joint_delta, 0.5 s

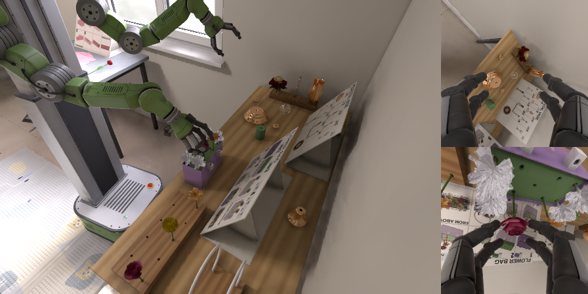R joints -16 -8 42 58 15 -57 -71, 637 -7 942, 66 17 -73, -24 97 1, 45, tips 19 -31 147, 18 30 147, -18 28 146, -18 -28 146. L joints 34 -13 46 91 146 98 -27, 511 538 1095, 53 41 -74, 58 46 67, 95, tips 18 56 147, 18 -55 147, -18 -55 147, -18 55 147. Torso joints 847. Base. Camera 909 -557 1535, -26 66 -70, 92 38 2

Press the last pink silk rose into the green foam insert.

R516467551541522431520506t500498500i500504500m500506500r500494500 L500500500500500500500501t500500500i500499500m500500500r500500500 B500500500
